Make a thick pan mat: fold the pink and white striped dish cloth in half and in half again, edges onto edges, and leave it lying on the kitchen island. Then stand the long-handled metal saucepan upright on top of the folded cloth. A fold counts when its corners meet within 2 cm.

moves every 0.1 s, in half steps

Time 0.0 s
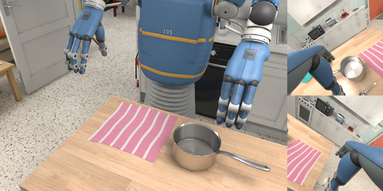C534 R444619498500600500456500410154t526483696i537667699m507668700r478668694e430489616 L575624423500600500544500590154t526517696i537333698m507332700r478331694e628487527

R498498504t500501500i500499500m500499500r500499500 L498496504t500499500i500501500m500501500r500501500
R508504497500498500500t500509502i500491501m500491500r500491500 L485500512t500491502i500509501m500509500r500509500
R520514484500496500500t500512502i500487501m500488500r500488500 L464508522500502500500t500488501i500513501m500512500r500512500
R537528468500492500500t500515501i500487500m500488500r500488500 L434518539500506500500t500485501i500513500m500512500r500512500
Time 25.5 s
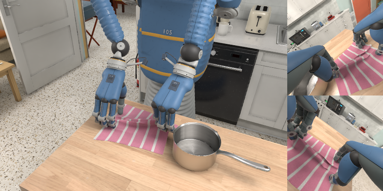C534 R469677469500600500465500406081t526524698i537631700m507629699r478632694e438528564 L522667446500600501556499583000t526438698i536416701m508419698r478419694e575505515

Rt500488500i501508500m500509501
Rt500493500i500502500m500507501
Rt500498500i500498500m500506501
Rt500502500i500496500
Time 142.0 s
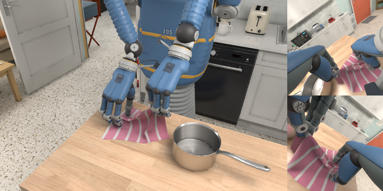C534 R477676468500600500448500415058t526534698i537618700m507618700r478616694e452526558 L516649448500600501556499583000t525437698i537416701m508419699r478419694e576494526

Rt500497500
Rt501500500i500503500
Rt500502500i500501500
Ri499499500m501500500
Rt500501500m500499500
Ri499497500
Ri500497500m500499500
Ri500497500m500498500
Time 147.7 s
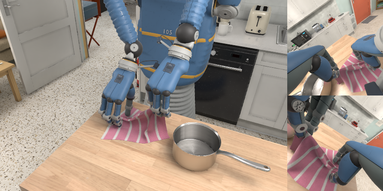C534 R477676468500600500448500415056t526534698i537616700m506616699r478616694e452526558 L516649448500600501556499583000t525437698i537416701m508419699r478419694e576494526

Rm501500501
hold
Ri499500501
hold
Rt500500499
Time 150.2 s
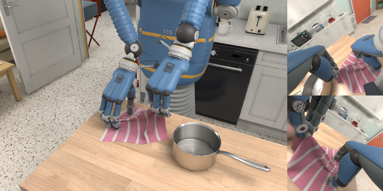C534 R477677468500600500448500415088t526519698i537634700m507633699r478629694e453527558 L516649448500600501556499583000t525437698i537416701m508419699r478419694e576494526

Rt501519498i500491499m500493499
Rt500513499i500493500m500494500r500498500
Rt500505500i500494500m500494500r500495500
Rm500495500r500493500
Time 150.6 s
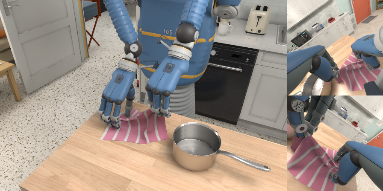C534 R477677468500600500448500415064t527536697i537627699m507625699r478626694e452527558 L516649448500600501556499583000t525437698i537416701m508419699r478419694e576494526

Rt500498500m500496500r500494500
Rr500495500
Rt499497501
Rt499497501
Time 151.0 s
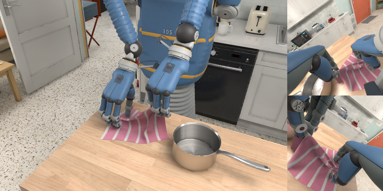C534 R477677468500600500448500415062t527535697i537625699m507621699r478619694e452527558 L516649448500600501556499583000t525437698i537416701m508419699r478419694e576494526

Rm500500501r500499500
Rm500499501r500499500
hold
Rr500499500
Rr500499500
R501496506
R501478506
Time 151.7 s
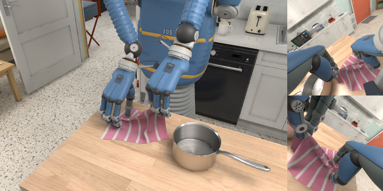C534 R477677468500600500448500415063t526533697i537624699m507620699r478617694e452527558 L516649448500600501556499583000t525437698i537416701m508419699r478419694e576494526

R499458506
R489438507t500495500i500498500m500502500r500506500
R483436510t500487500i500506500m500511500r500514500
R485454510i500507500
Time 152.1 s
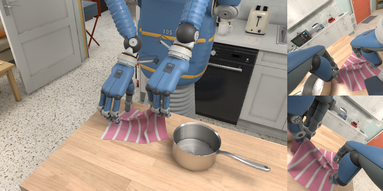C534 R476669469500600500448500415071t526527698i537624699m507624700r478624694e452521562 L516649448500600501556499583000t525437698i537416701m508419699r478419694e576494526

R491476509t500492500
hold
hold
hold
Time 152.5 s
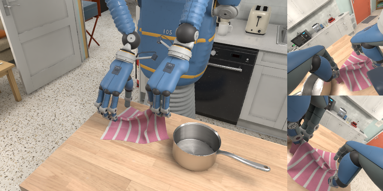C534 R475667469500600500448500415085t526520698i537630699m507631700r478631694e451519563 L516649448500600501556499583000t525437698i537416701m508419699r478419694e576494526

hold
hold
hold
hold
R485490508495498494500t500507500i500496500m500496500r500496500 L494484505
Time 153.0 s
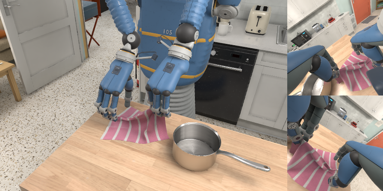C534 R475667469500600500448500415085t526520698i537630699m507631700r478631694e451519563 L516649448500600501556499583000t525437698i537416701m508419699r478419694e576494526

R467482515493494487500i500495500m500495500r500495500 L489468507
R446470524488490477500i500495500m500495500r500495500 L483448510
R431464531483488468500t500500501i500500501m500500499r500496500 L475432513
R429462534480488462500t501506500i500497500m500498500 L471424515
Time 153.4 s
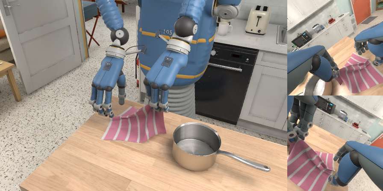C534 R468663472511599494453500412075t526525698i537626700m507626699r478625694e438518571 L513642449500600501556499583000t525437698i537416701m508419699r478419694e576492530

R433464533480490460500t500501500m500497500 L471424513
R450470525480494458500t500506499i500495499m500497500 L471424513
R464474518479496456500t500498500i500499500 L471426515
R475478513479500456500t500498500 L469426515
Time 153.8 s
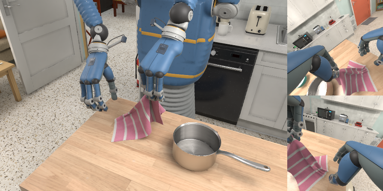C534 R461658474533593484456500410068t526529698i537622699m507623699r478624694e410526587 L508630451500600501556499583000t525437698i537416701m508419699r478419694e577487538

R481480510479500456500 L468426517
R483480510479502456500 L468428517
R485480508479500456500 L468428517
R485480508479500454500 L469428515
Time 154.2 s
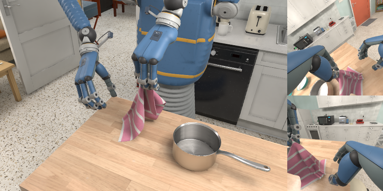C534 R460654475553581475456500410070t526527698i537623700m507623699r478624694e391543602 L503619453500600501556499583000t525437698i537416701m508419699r478419694e576483545

R485480506479502456500e419652587 L469430515
R486484505480502462500 L475440515
R488486505485502469500 L481452510
R492490503488502481500 L491470507
